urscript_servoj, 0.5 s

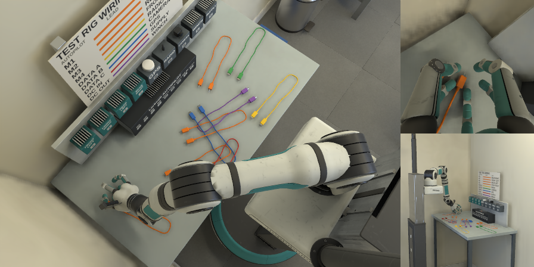R joints -49 76 88 50 -38 92, 574 414 884, 74 14 -66, -3 -97 -23, 51, tips 0 -33 147, 32 -10 147, 20 27 147, -20 27 147, -32 -11 147. Torso joints 918. Base. Camera 239 341 2126, 16 -24 -96, -79 -61 2
servoj([-0.8577, 1.3346, 1.5359, 0.8730, -0.6621, 1.6123])
rq_move(172)
set_thumb([0.000, -0.033, 0.147])
set_index([0.032, -0.010, 0.147])
set_middle([0.020, 0.027, 0.147])
set_ring([-0.020, 0.027, 0.147])
set_little([-0.032, -0.011, 0.147])
set_torso([0.918])
set_base([0.000, 0.000, 0.0000])

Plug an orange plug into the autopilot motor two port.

servoj([-0.8587, 1.3546, 1.5182, 0.8708, -0.6632, 1.6152])
rq_move(214)
set_thumb([0.000, -0.019, 0.147])
set_index([0.021, -0.007, 0.147])
set_middle([0.013, 0.018, 0.147])
set_ring([-0.012, 0.018, 0.147])
set_little([-0.020, -0.006, 0.147])
set_base([0.000, 0.000, 0.0001])
